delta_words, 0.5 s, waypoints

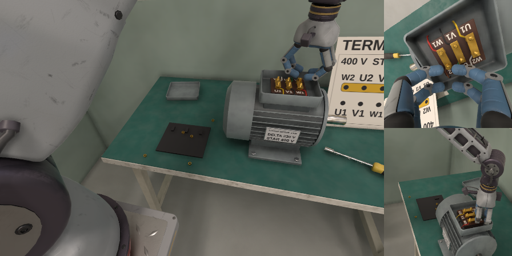R 292 303 518, 0 100 -1, -77 1 64, 13, tips 18 -15 131, 18 14 131, -18 15 131, -18 -14 131. Base. Camera 535, -5 68 73, 100 7 0

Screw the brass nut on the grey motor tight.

R left 16 away 4 ccw 51t500500500i500500500m500500500r500500500 B500500500
